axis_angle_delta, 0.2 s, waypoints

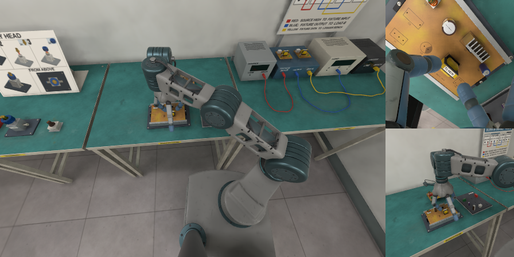R 438 301 80, 1 -1 -100, 17 -99 1, 37, tips 0 -28 158, 124 0 138, 0 28 158, -124 0 138. Camera 7 168 641, 50 4 -86, 7 -100 0

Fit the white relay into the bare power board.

position: 0.0 0.0 0.1; rotation: 0.96 -0.18 -0.22 0.2; gripper: 3.8; thumb: 0.0 0.0 0.0; index: 0.0 0.0 0.0; middle: 0.0 0.0 0.0; ring: 0.0 0.0 0.1
